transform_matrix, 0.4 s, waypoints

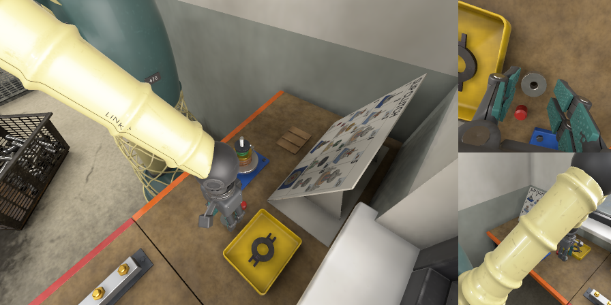R 689 -140 44, 0 0 -100, -100 -3 0, 52. Base. Camera 874 -261 588, -47 40 -79, 71 70 -7
matrix: 0.033 -0.999 0.000 0.689 -0.999 -0.033 -0.001 -0.140 0.001 0.000 -1.000 0.044; gripper: 0.052
base: 0.000 0.000 0.000

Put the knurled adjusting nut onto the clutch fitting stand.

matrix: 0.033 -0.999 0.000 0.689 -0.999 -0.033 0.000 -0.140 0.000 0.000 -1.000 0.023; gripper: 0.050
